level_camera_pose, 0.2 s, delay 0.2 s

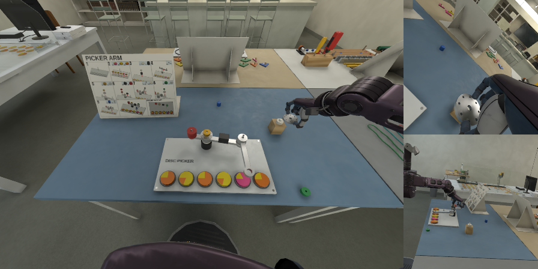R 319 342 346, -1 100 5, -7 -5 100, 25, tips 13 15 91, 14 66 92, 5 38 53, -8 36 47, -18 35 43. Base. Camera 512, 0 78 63, 100 0 0
R580585337499600505493495600025t500500500i500500500m500500500r500500500l500500500 B500500500

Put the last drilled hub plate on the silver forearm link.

R553586332497600506484493599009t502517495i502483494r500499501
